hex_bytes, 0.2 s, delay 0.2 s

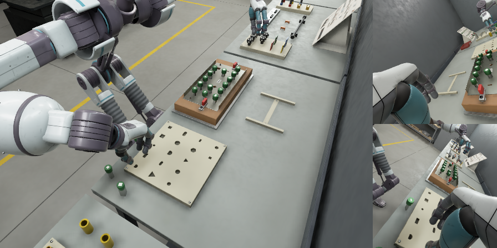R -160 604 467, 1 100 1, 55 -1 83, 35, tips 22 30 153, 33 86 154, 9 86 155. L 356 538 1198, 7 91 -40, -15 41 90, 50, tips 21 -23 154, 30 -93 154, 6 -93 154. Base. Camera 1567, 0 71 70, 100 0 0

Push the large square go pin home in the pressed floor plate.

7D86838A380080488EB4880080080080080080080080080080080080080080080095B800800800800800800800800800800800800
